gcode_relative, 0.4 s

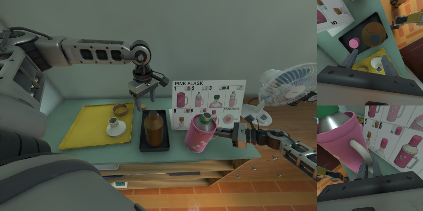R 521 -77 100, 7 88 -47, 100 -8 0, 14. L 392 250 256, 0 0 -100, -97 23 0, 70. Base. Head 28 43. Camera 113 39 566, 65 34 -68, 47 -88 0

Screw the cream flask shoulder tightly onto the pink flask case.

T1 G91 G1 X0.0 Y0.0 Z0.0 A0.0 B0.0 C0.0 S0.0
T2 G91 G1 X-25.9 Y83.7 Z-32.3 A0.1 B-0.1 C12.1 S70.2
